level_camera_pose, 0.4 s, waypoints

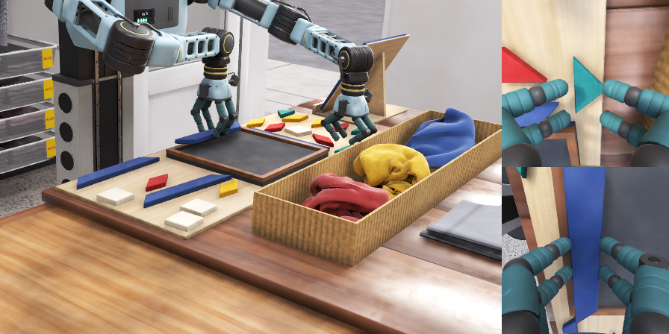R -67 536 1768, 0 100 0, 81 0 -59, 28, tips 19 -22 131, 19 22 131, -19 22 131, -19 -22 131. L 276 562 1773, 0 100 0, 78 0 -63, 29, tips 19 22 109, 19 -23 109, -19 -23 109, -19 23 109. Base. Camera 594, 2 34 94, 100 -5 0
R483634692500600500581500441028t500500500i500500500m500500500r500500500 L569641693500600500578500437029t500500500i500500500m500500500r500500500 B500500500

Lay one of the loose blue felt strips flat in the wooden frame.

R484637692490599512580515442013t500509497i500483494m500484495r500515495 L569645693500600500578500437028t500501500r500499500
